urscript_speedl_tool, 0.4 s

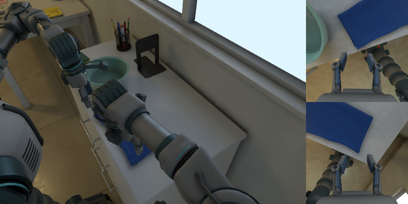R -83 543 362, 7 99 11, 87 -1 -49, 56. L -243 545 568, 12 99 4, 17 1 -99, 56. Camera 1499, -2 71 70, 100 2 0

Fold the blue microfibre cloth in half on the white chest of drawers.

speedl(in_tool([-0.036, 0.005, 0.124, 0.07, -0.13, -0.54]), a=5) # right
rq_move(106) # right
speedl(in_tool([-0.015, 0.004, 0.127, -0.06, -0.09, 0.53]), a=5) # left
rq_move(105) # left
